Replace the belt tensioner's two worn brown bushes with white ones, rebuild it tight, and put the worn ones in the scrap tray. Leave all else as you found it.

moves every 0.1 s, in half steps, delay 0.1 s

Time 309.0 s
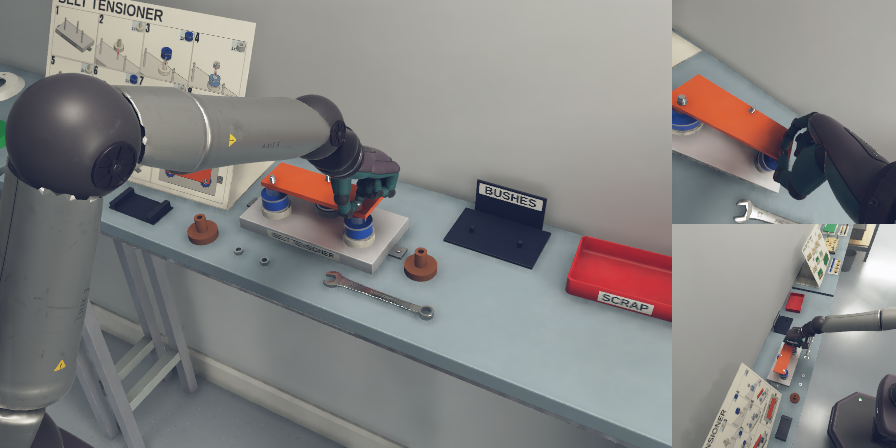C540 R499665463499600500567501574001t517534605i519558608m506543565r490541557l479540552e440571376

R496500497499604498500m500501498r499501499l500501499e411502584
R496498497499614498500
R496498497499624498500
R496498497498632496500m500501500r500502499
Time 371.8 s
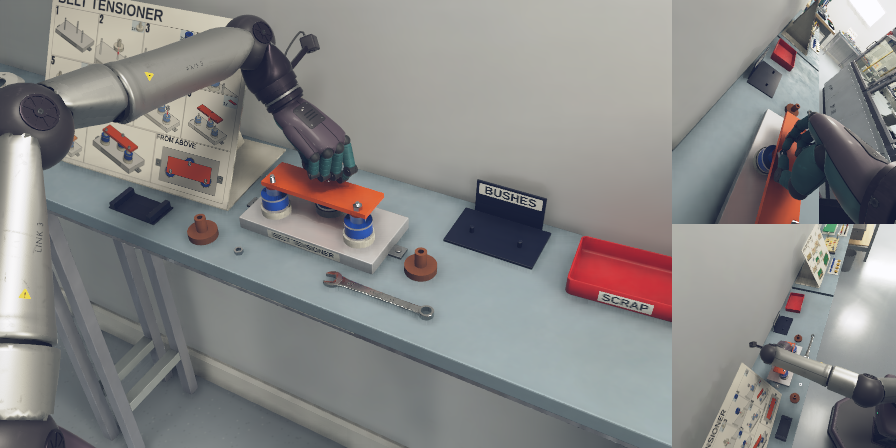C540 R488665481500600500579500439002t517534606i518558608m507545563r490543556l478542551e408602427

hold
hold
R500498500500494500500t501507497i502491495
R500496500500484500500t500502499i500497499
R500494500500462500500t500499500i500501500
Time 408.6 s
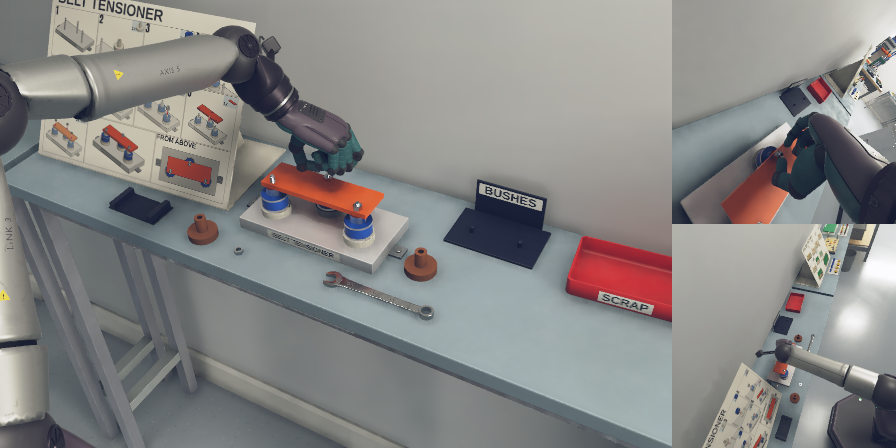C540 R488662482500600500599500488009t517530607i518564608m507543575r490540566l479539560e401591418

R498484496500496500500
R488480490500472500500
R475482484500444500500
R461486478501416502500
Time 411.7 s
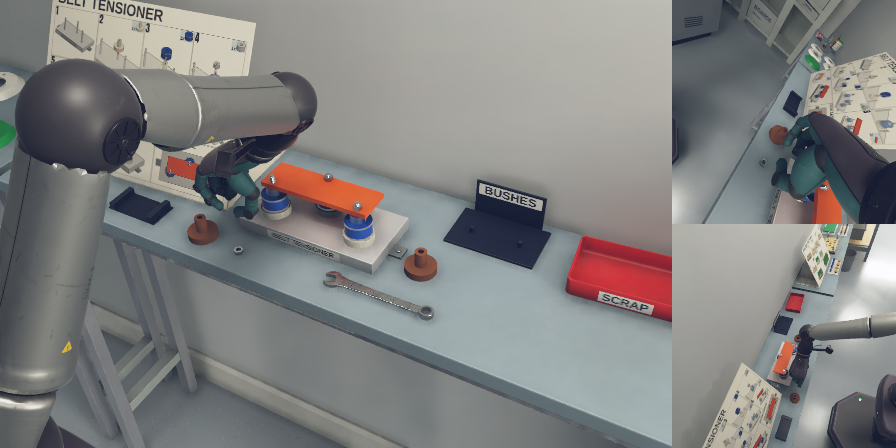C540 R452667464500600500413500550010t517529607i518565608m507543575r490540566l479539560e444575384

R501578502500480500500
R500570500500484500500
R500556500
R499544498
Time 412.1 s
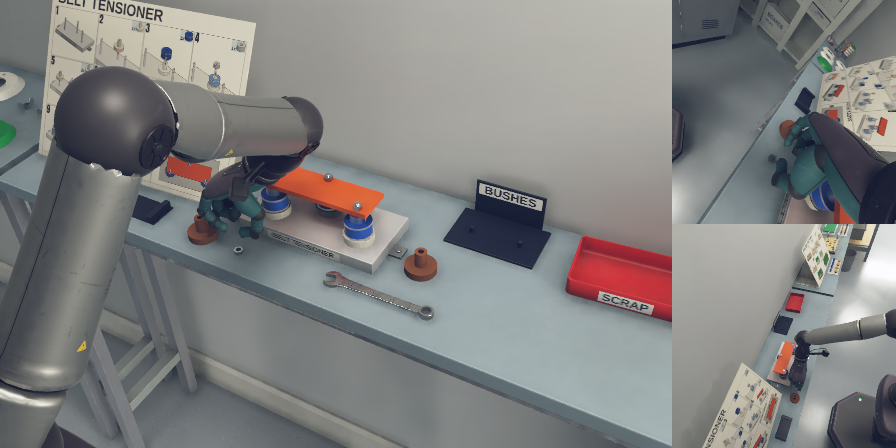C540 R452677465500600500409500542010t517529607i518565608m507543575r490540566l479539560e448579388

R499538498
R499530498502498499500
R501524497
hold
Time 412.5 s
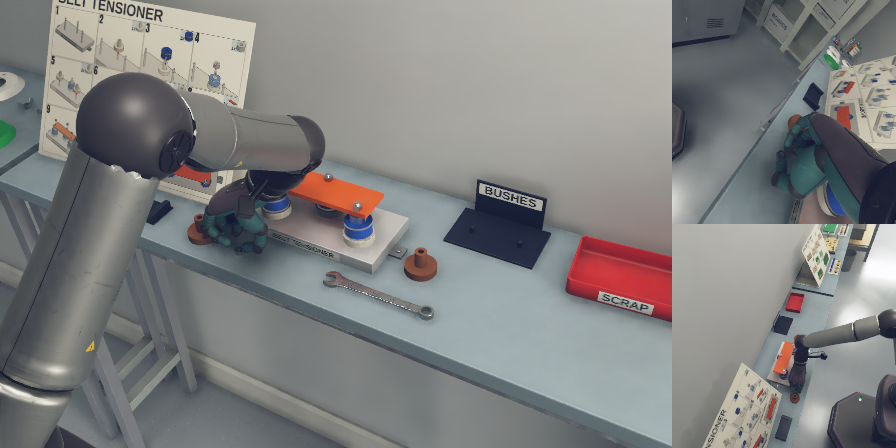C540 R452685465500600500408500540010t517529607i518565608m507543575r490540566l479539560e451582391

hold
hold
R499500498
hold
hold
R497502499
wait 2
R499500498i499501501
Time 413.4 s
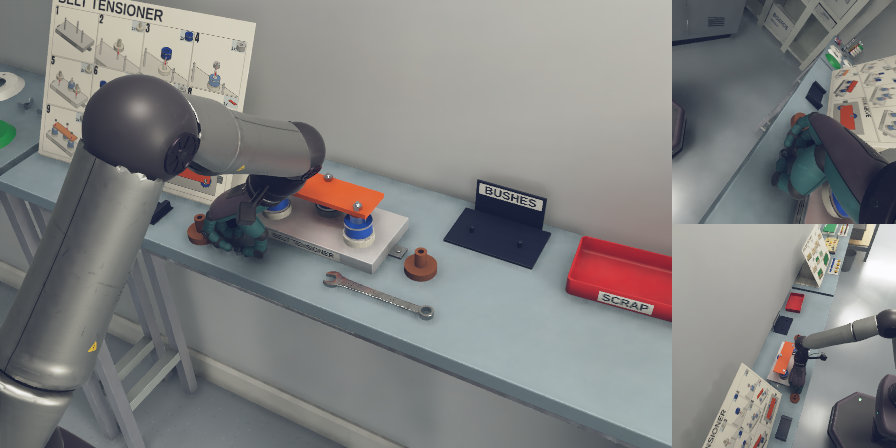C540 R452686465500600500408500540010t517529606i518564607m507543575r490540566l479539560e452583391

Rt500499500
hold
Rt500505500i500496501
Rt500505500
Ri500495500
Rt500502500i500495500
Ri500495500
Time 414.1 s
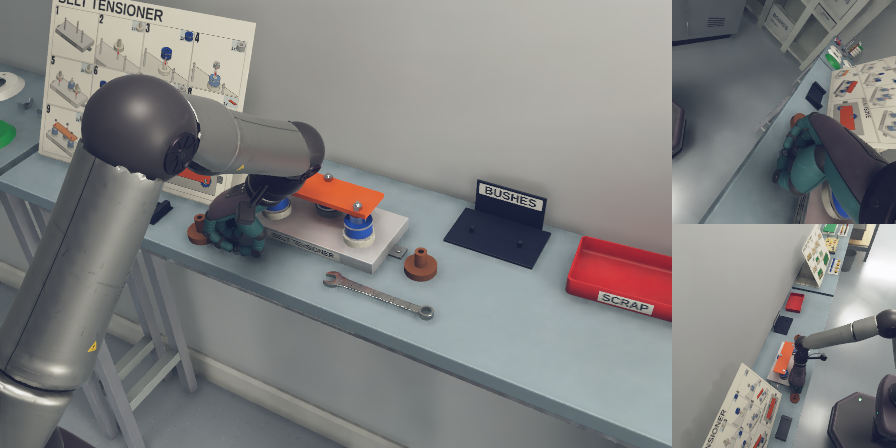C540 R452686465500600500408500540004t517533607i518561608m507543575r490540566l479539560e452583391

Rt500498500i500499500
Rt500500498i500499499m500500499r500500499l500500499
Rt501504497i501497498m500500497r500500497l500500497
Rt501505497i501496498
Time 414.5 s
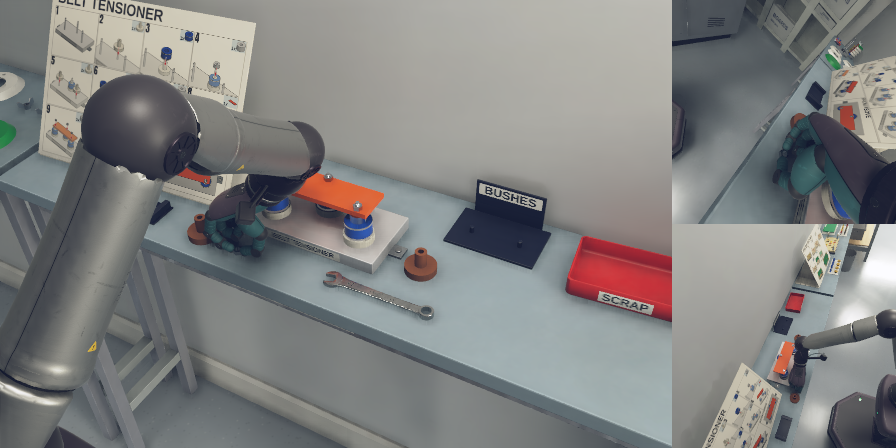C540 R452686465500600500408500540004t517532606i518558607m507543574r490540566l479539559e452583391

R501496497m500500497r500500497l501500497
R501490497t501505498i501494498m500500497r500500497l501501498
R499484498m500500497l501501498
R499480498t500505498m500500497r500500497l500500498
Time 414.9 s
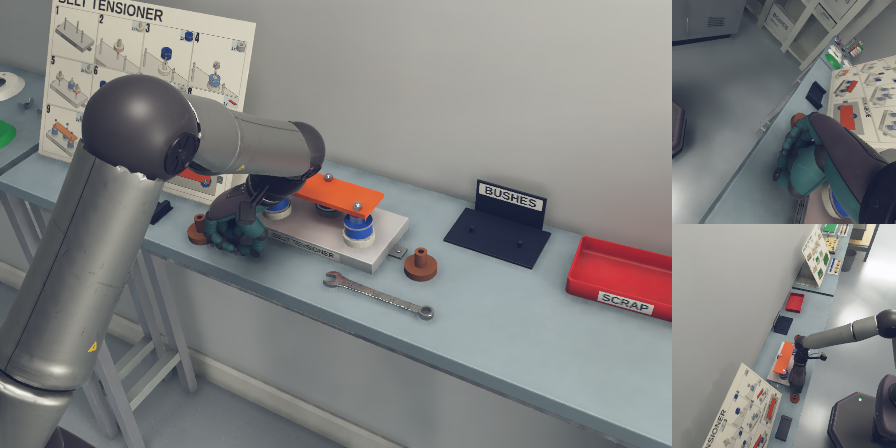C540 R452685465500600500408500540002t518534606i519558608m507544570r490540562l479540555e451582391

R499478498i501494497m500500497l500500498
R499478498m500500497r500501497l500500498
hold
Rm500500497r500501498l500501498
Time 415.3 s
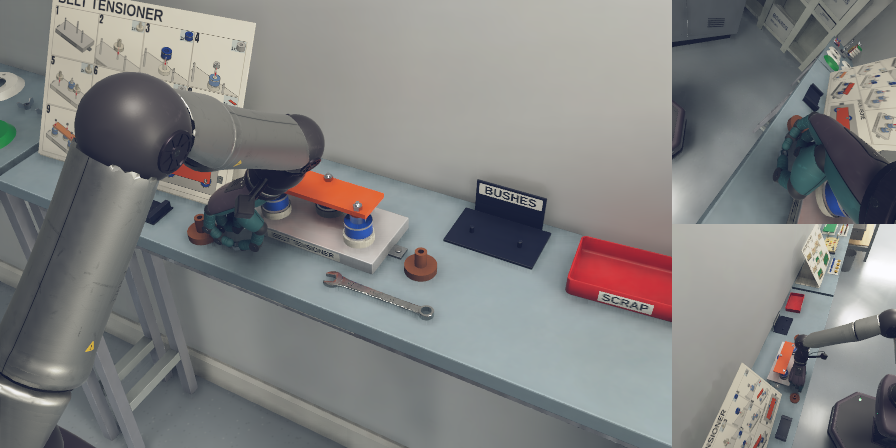C540 R452682465500600500408500540002t518534606i519558608m507544566r490541559l479540553e450581390

hold
Rm500501498r500501498
hold
hold
R501482497m500501499r499501499l500501500
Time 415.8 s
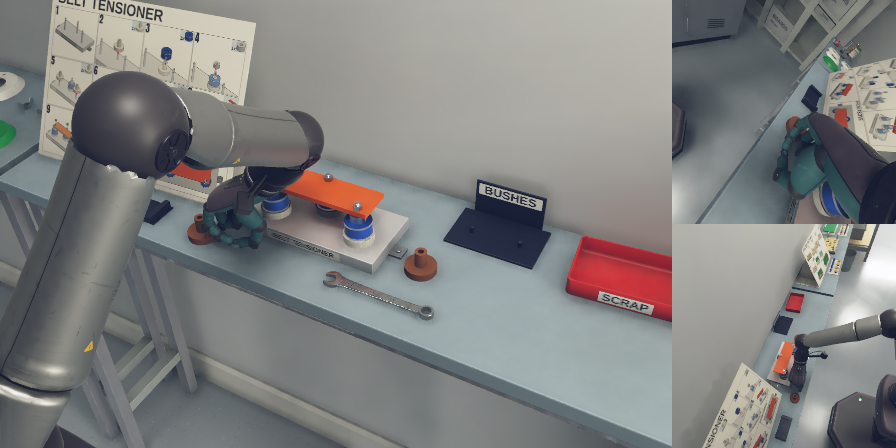C540 R452682465500600500408500540002t518534606i519558608m507545563r490542556l478541551e450581390

R501462497
R501430497e474478485
R504404503500502500500
R520390525500512500500
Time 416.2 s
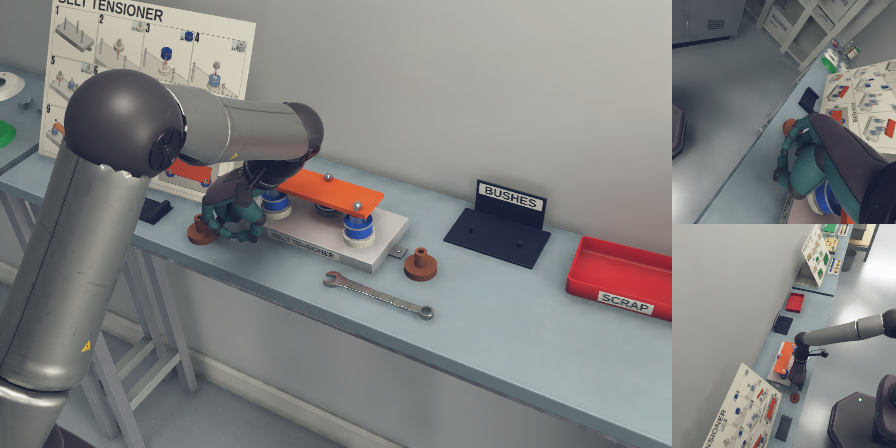C540 R452677465500600500408500540003t518534606i519558608m507545562r490543556l478542551e449579388

R542390550500522500500
R564420577498534501500
R573456590500538500500
R565494579500534500500
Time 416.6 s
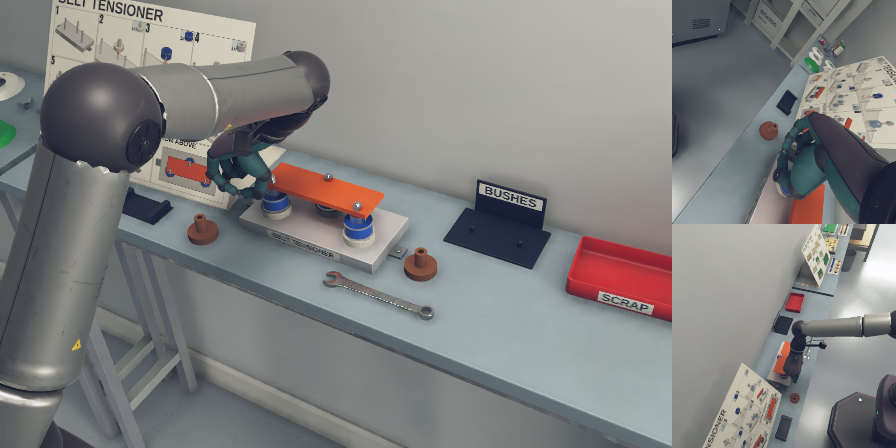C540 R459659473500600500414500551003t518534606i519558608m507545562r490543556l478542551e447579390

R549516558500526500500
R527518533
hold
hold
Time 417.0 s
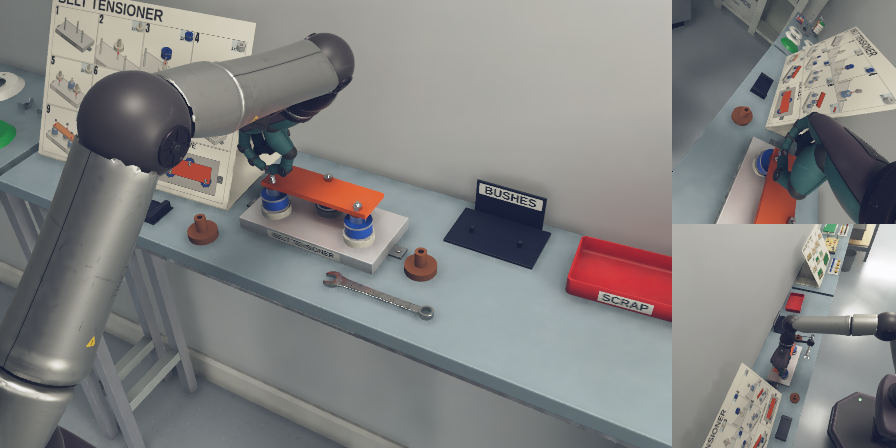C540 R466661483500600499421500562003t518534606i519558608m507545562r490543556l478542551e450583394

hold
R501498497502500499500
hold
hold
R501504497
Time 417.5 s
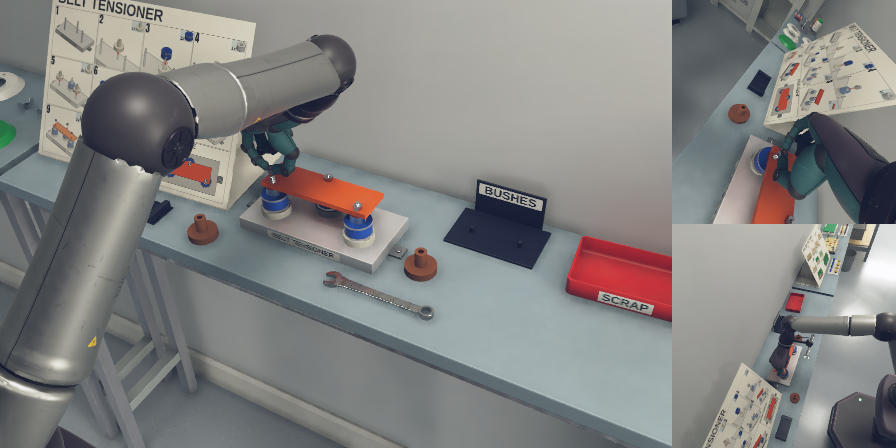C540 R466661483500600500422500563003t518534606i519558608m507545562r490543556l478542551e450584395

R501510497
R501514497
R501514497
hold
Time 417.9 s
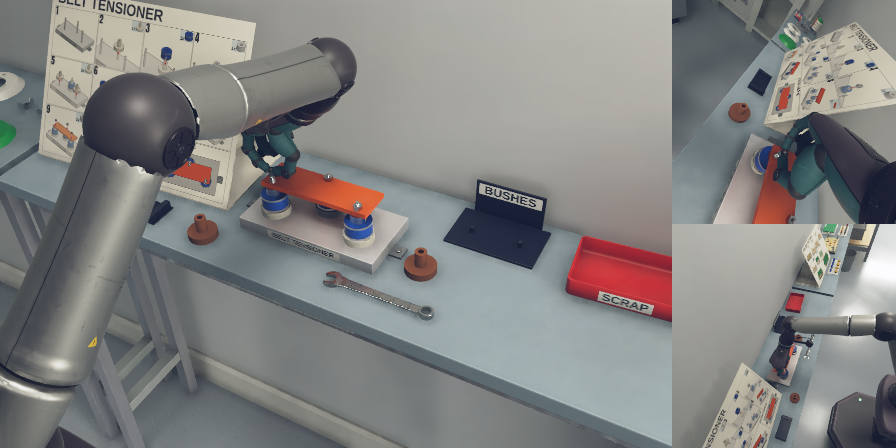C540 R467663483500600500422500563003t518534606i519558608m507545562r490543556l478542551e451584395

hold
hold
hold
hold
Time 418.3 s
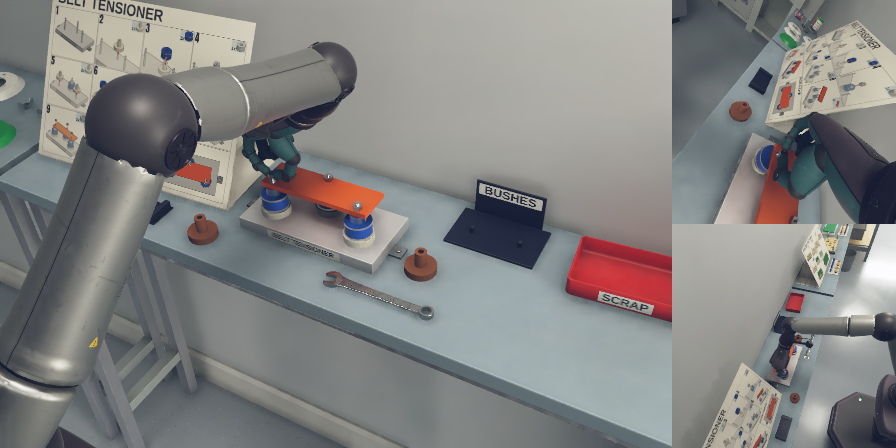C540 R467664483500600500422500562003t518534606i519558608m507545562r490543556l478542551e451584395

Rt501505499i501493496
hold
R501498497
hold
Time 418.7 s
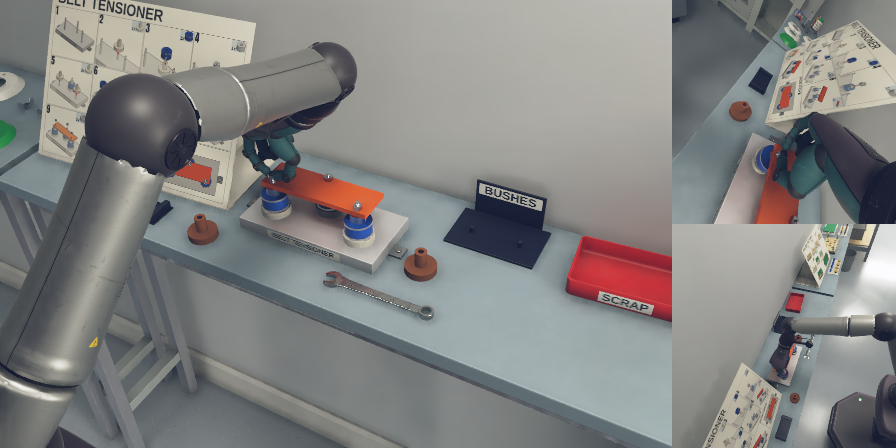C540 R467664483500600500422500562003t519534607i519557608m507545562r490543556l478542551e451584395

hold
R501500497t500508496i501491495m500500501
R501502497t500510495i502490494
R501504497t500511494i502489493
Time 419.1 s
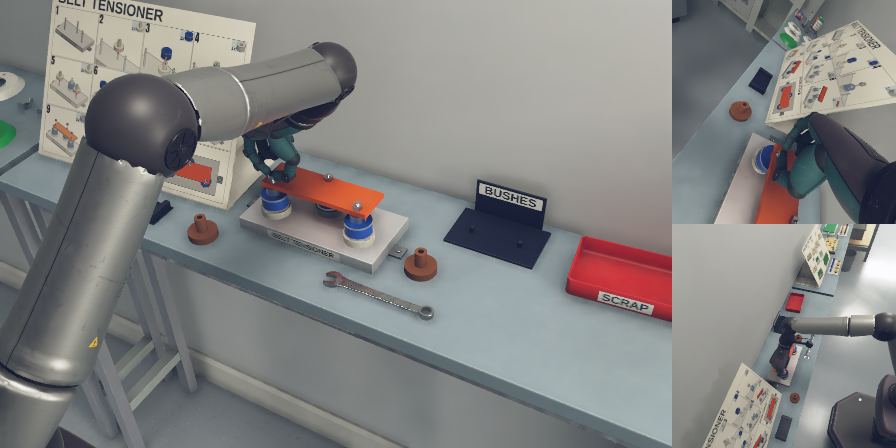C540 R467664483500600500422500562003t519534607i518557608m507545563r490543556l478542551e451584395

R501506497
R501504497500506500500m500500499
R502502495500514500500i503488493
R502500495500534500500
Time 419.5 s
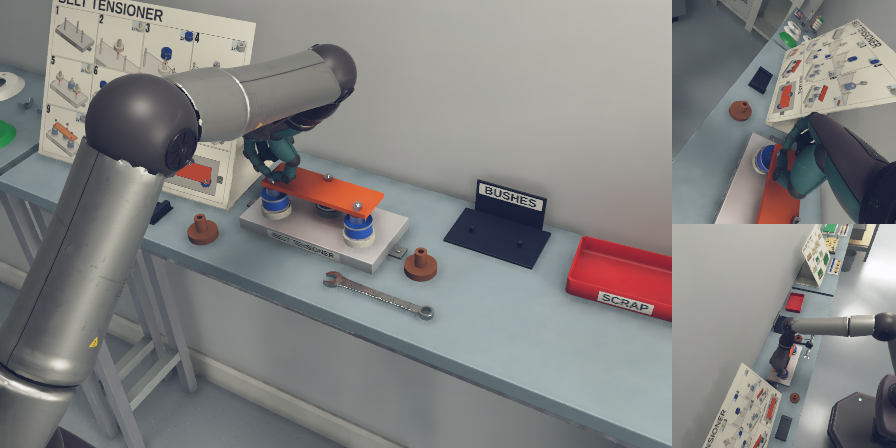C540 R467664484500600500424500565002t518534606i520558608m507545563r490543556l478542551e450584395

R502500495500556500500
R502500495500590500500
R502500495500616500500
R502500495502630499500t503510496
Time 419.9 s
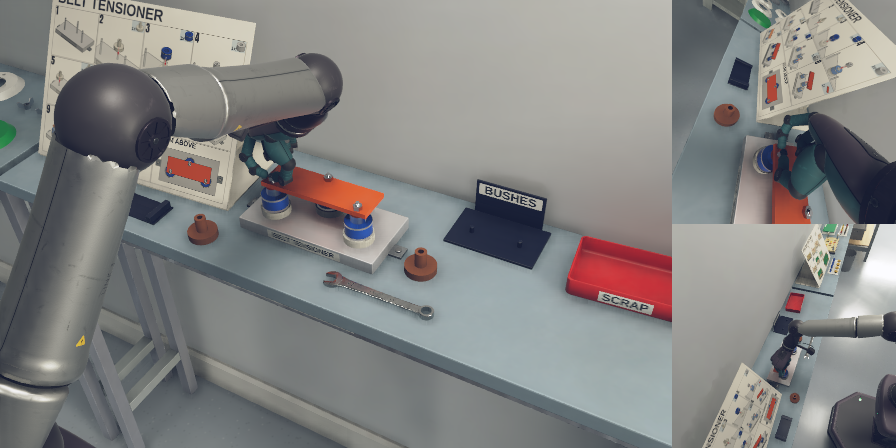C540 R467665483500600499456501590001t516535606i527555607m507545562r490543556l478542551e443577390

R502502495502630499500
R500502496502622499500t505510495i494489492
R500502496502612499500e375482521
R500502496502604499500
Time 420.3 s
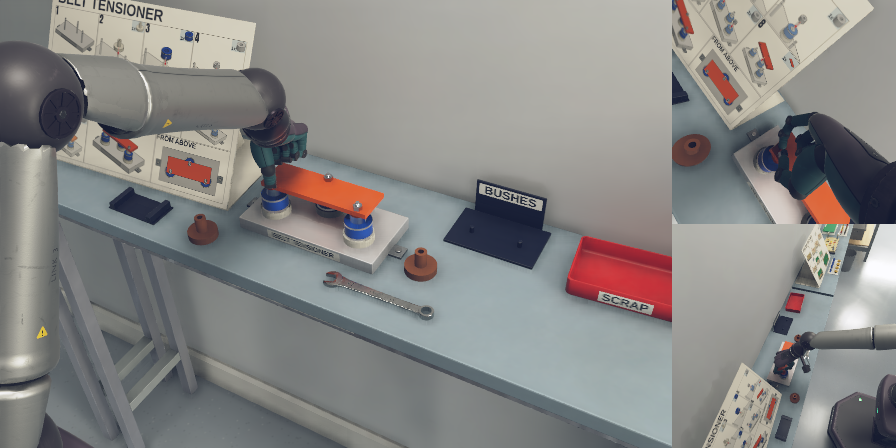C540 R467665483500600499516501599002t517535606i523557608m507545562r490543556l478542551e430572387

R500502496502600499500t505510496i500488493
R500502496502600499500
R500502496499602498500
R497500495499612498500t501511495i502489494e347574584
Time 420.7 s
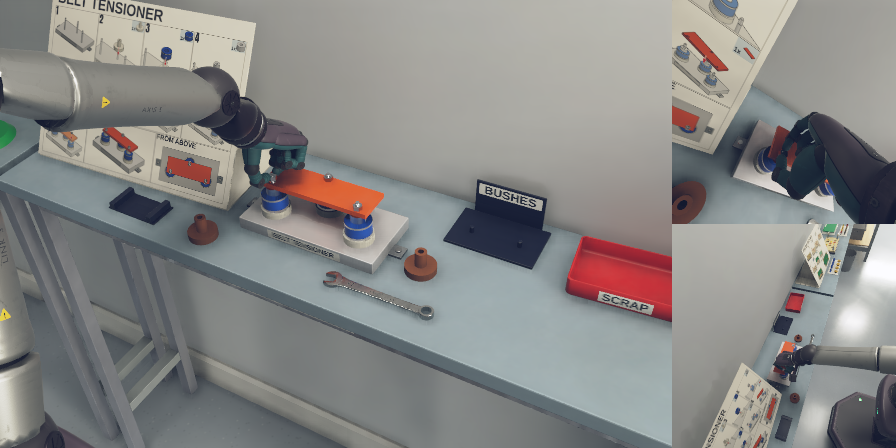C540 R467665482498600500571501570003t520533607i519557607m507545562r490543556l478542551e404574396

R497498495498626496500
R496498497498638496500
R496498497500646496500
R495498498500640496500
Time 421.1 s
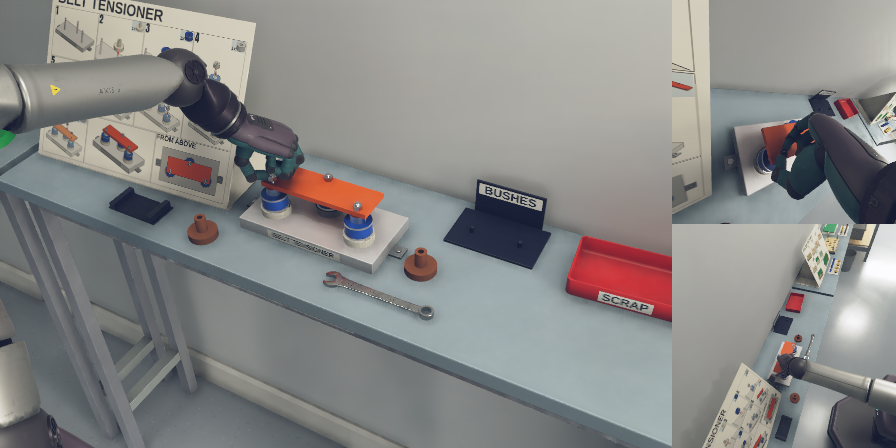C540 R467665482498600500599502516003t520533607i519557608m507545562r490543556l478542551e388585408

R496498500498626496500
R496498500497602499500
R496498500497578499500
R497500499498550501500
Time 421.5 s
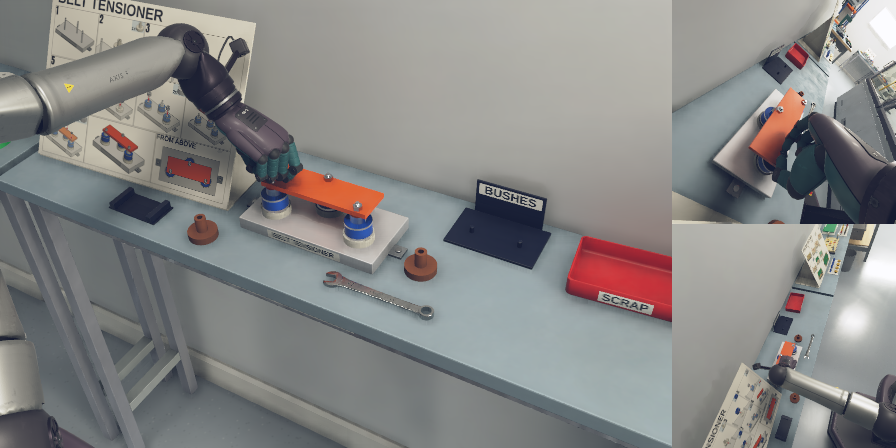C540 R466665482500600501587500452003t519533607i518557608m507545562r490543556l478542551e385602422

R497500499498528501500
hold
hold
hold
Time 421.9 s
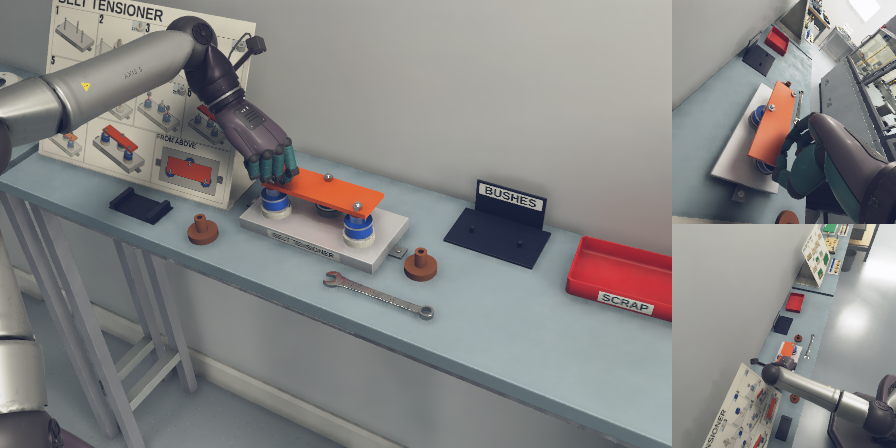C540 R466665482500600500578500437003t519534607i518557608m507545562r490543556l478542551e389607427

hold
R498496501500494500500t501508496i502492495
R500494500500484500500t500502499i500498499
R500492500500462500500t500499500i500501500
R500494500500436500500t500496500i499503500
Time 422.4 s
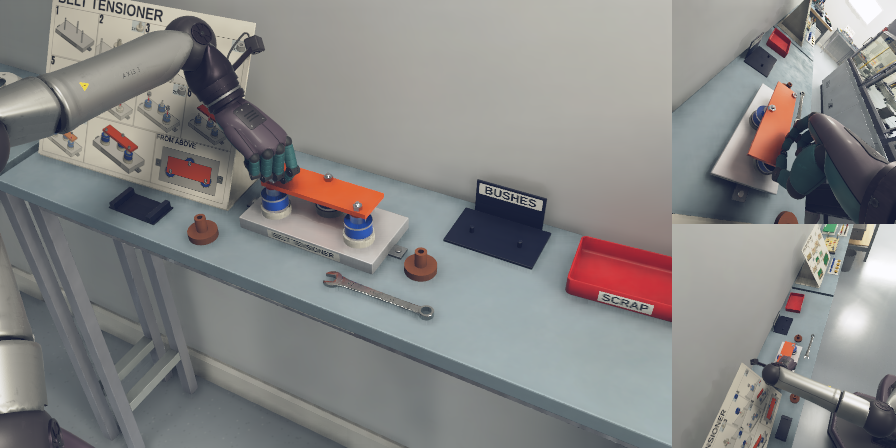C540 R466664482500600500581500441003t519534607i518557608m507545562r490543556l478542551e388606426

R499496498500408500500t500494500i499507500m500500501r500500501
R500498496500384500500t499497500m500499505r500497503l500500503e471412420
R502498495500370500500m500498507r500498506l501498505
R502498495500364500500m500498507r500499504l501497504
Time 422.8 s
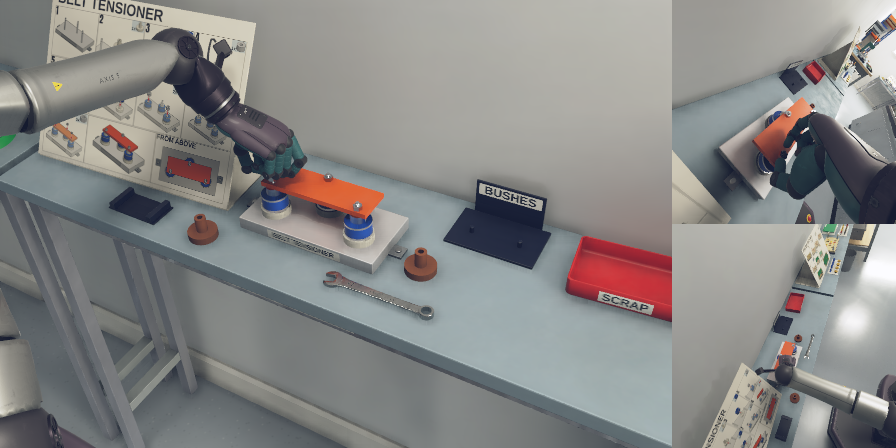C540 R467664483499600500599501487010t519529607i518564608m507545565r490541558l478542553e383597418

R501500497500362500500t499500500m500500506r500500503l501498504
R501500497502362499500m500500505r500500502l500499504
R500498500504372498500r500500502l500500503
R500492500505386497500r500500502
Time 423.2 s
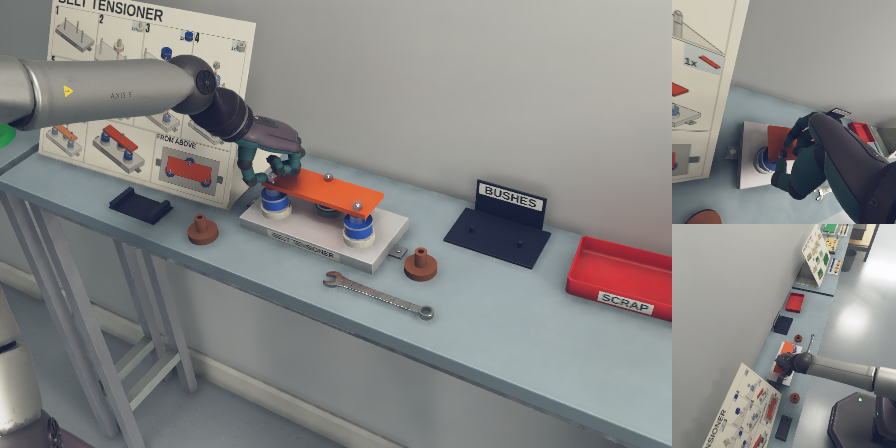C540 R467665482498600498576503565010t518529607i517564608m507543574r490540563l478539559e401575398

R500490500505396497500r500500502
R500490500504400498500r500500502
R500490500504400498500r500500502
R500490500504396500500e616510475
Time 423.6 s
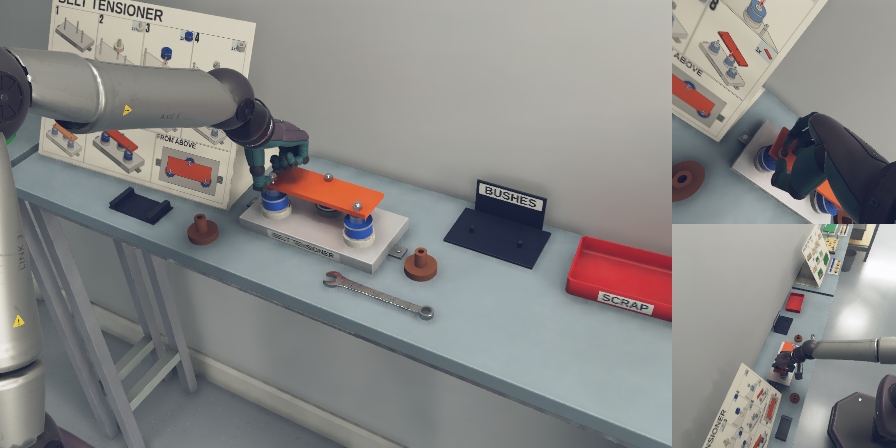C540 R467665482500600498536502593010t518529607i517564608m507543574r490540565l478539559e417571391

R500492500504384503500
R501494502504372503500
R501494502504364503500
R501496502504366503500
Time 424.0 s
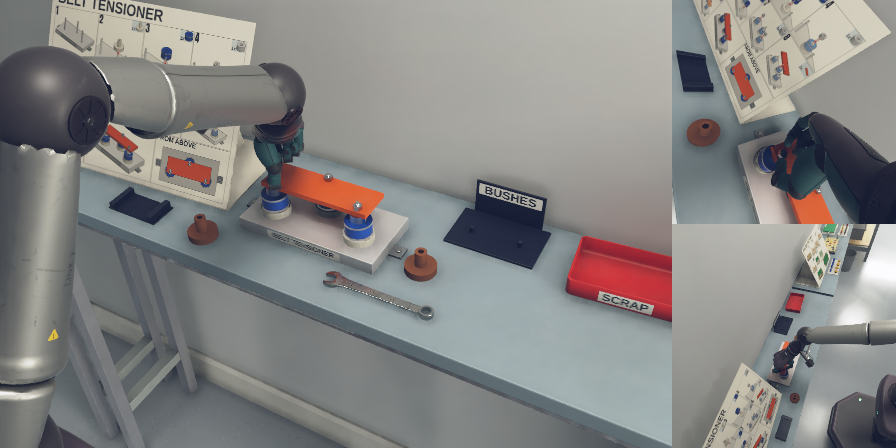C540 R467664483501600498474502596010t518529607i517564608m507543574r490540566l478539559e435573388

R502500499502380504500
R501502497502404504500
R502502495500440504500
hold
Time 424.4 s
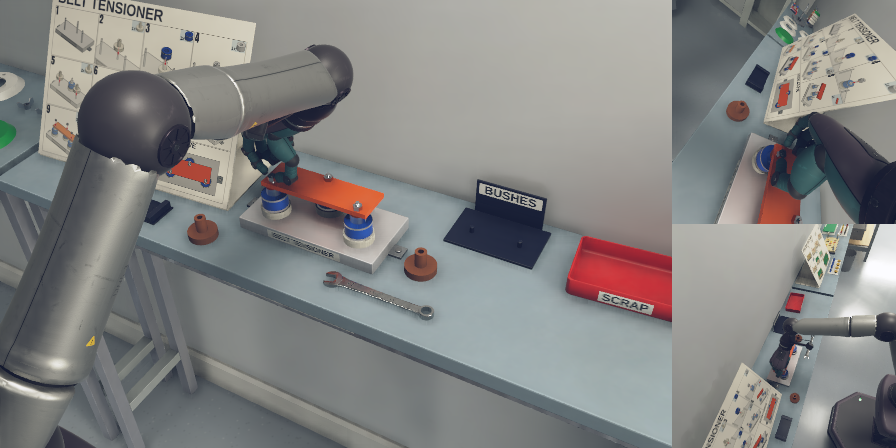C540 R467665483501600500420500560010t518529607i517564608m507543574r490540566l478539559e451585396

hold
R499498498500496500500
R499500498
hold
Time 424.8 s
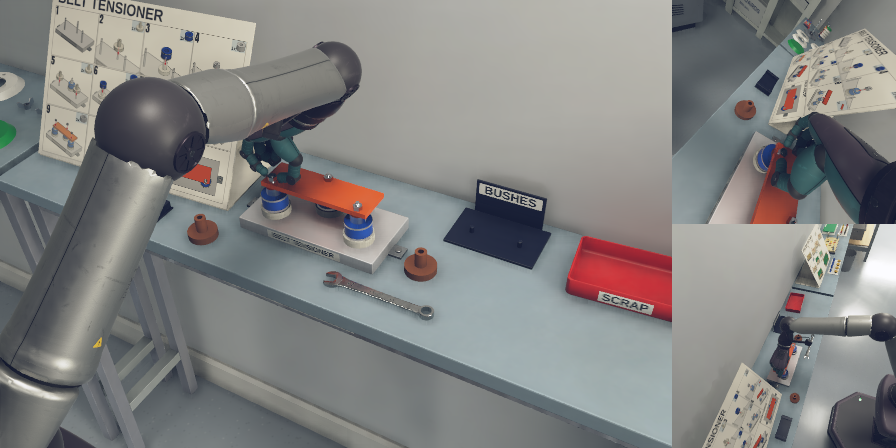C540 R467665483500600500417500556010t518529607i517564608m507543574r490540566l478539559e452586397

Rt500504499i501496499
R499498498500502500500t500505500i501494500
R499498498500504500500
R499498498500508500500i501495500
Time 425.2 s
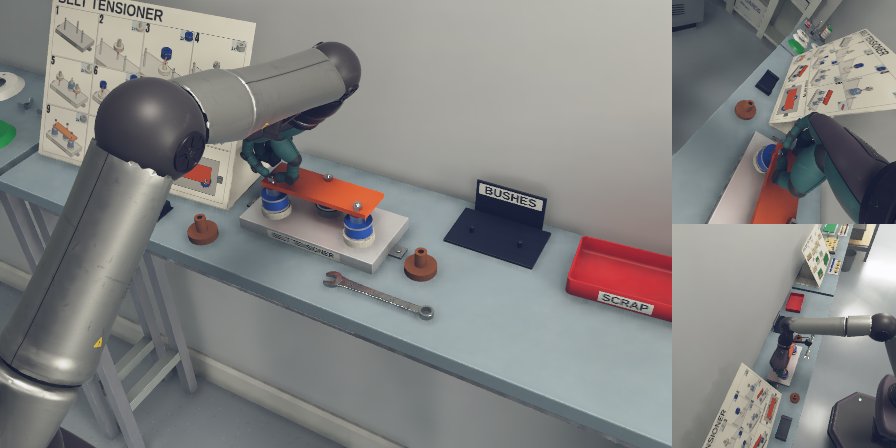C540 R467665483500600500417500556003t518533607i518560608m507543574r490540566l478539559e452586397

R501500497500510500500t500502500i500500499
R501500497500526500500t500498499i500498499
R503500496500548500500t500503497i500494497m500500498r500500498l501500499
R501498497500578500500t501507495i502490495m500500497r500500497l501500497
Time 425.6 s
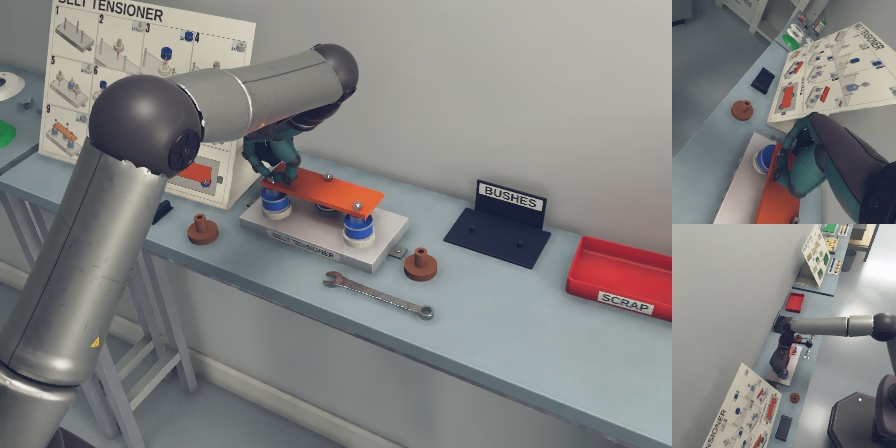C540 R467665483500600500425500566002t518534606i518558608m507543574r490540566l479539559e450584395

R502498495500602500500t501508495i502490494m500500497
R502498495502620499500t501510495i502489494m500500497r500500497l501500497
R501498493502628499500m500500497r500500497
R501498493502624499500m500500497l500500498
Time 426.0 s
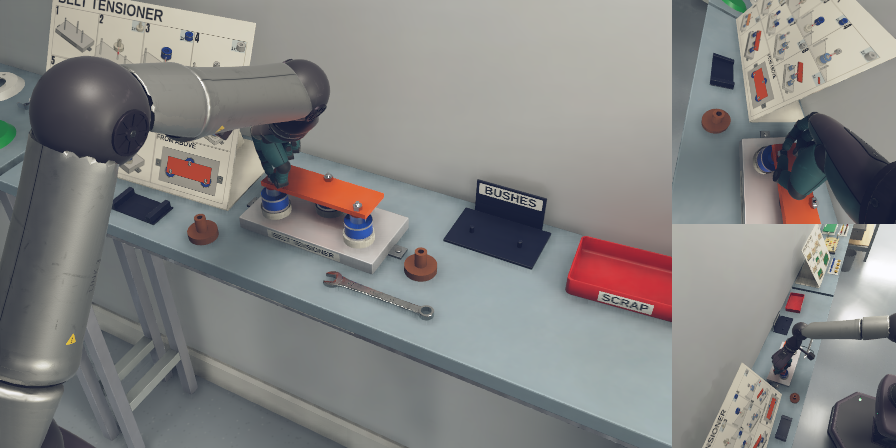C540 R467665483500600499467501594002t518534606i518558608m507543570r490540562l479539556e442577390

R499498494502616499500m500500497r500500497l500500498e382468504
R499500494502608499500
R497500495502602499500i502488494m500500497r500501497l500501498
R498500496502598499500
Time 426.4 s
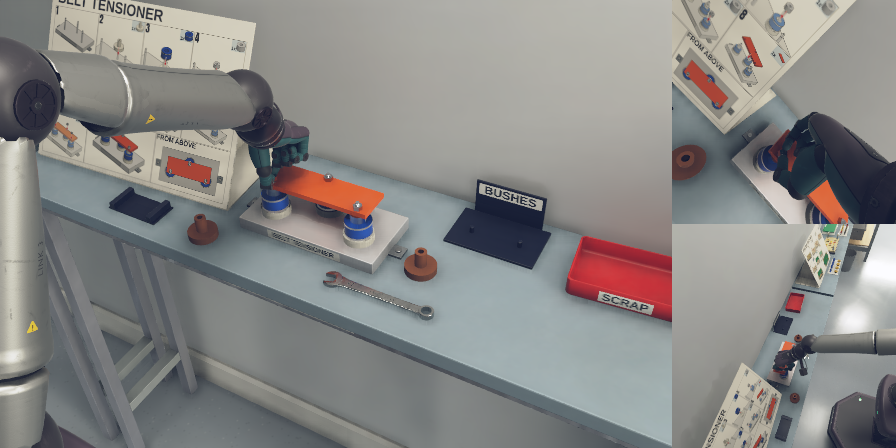C540 R467665483499600499536501593002t518534606i518558608m507543566r490540559l479540553e420570390

R498500496502600499500
R498500496499606498500t501509496m500501498r500501499l500501499
R498500496499614498500
R496498497498622496500e354600596
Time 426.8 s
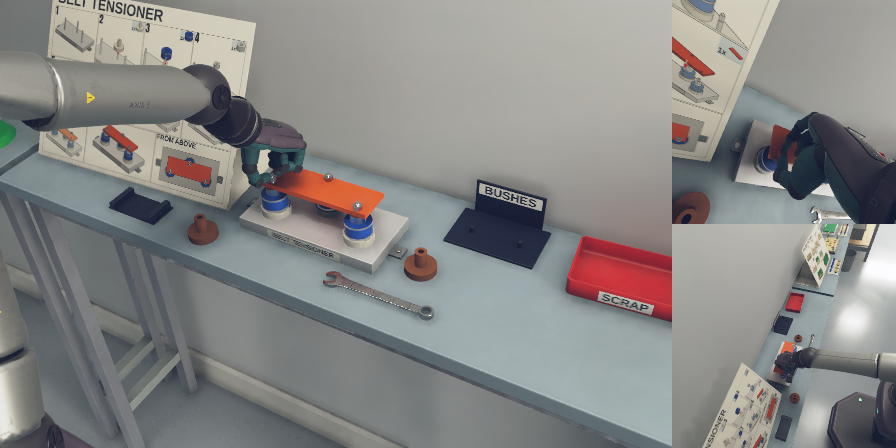C540 R467665482498600500581502559002t518534606i518558608m507544563r490541557l478541552e398576400

R496498497500628496500m500501499r500501499l500501499
R497498499500632496500
R496498500500630496500
R496498500499622498500
